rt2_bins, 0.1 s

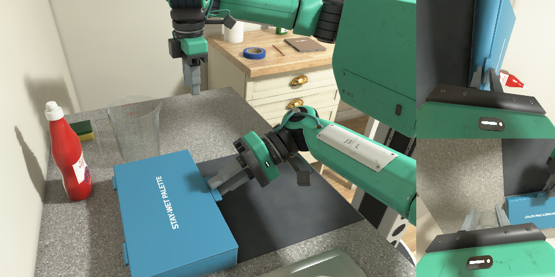R 577 -173 178, 0 -1 -100, 9 100 -1, 44. L 621 54 58, 88 -8 -46, 46 -5 89, 19. Base. Camera 825 454 485, -34 -75 -57, -90 43 -2

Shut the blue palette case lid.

0 128 128 128 128 128 128 154 122 129 134 128 130 128 204 128 128 128
